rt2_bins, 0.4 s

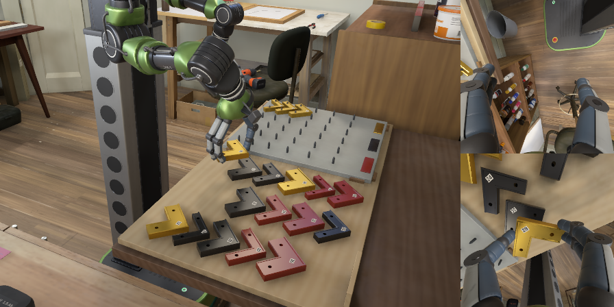R 385 -280 973, -1 -1 -100, -44 -90 1, 69, tips 0 -43 145, 12 40 147, -12 46 147. L 136 202 956, 26 -10 -96, -94 22 -27, 126, tips 0 75 145, 12 -74 147, -12 -74 147. Base. Camera 713 -1052 1420, -35 81 -48, 91 41 3

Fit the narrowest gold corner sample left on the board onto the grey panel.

0 148 204 128 127 127 126 145 128 128 128 128 128 128 128 128 128 128 128 128 128 128 128 0 128 128 128 128 128 128 128 128 128 128 128 128
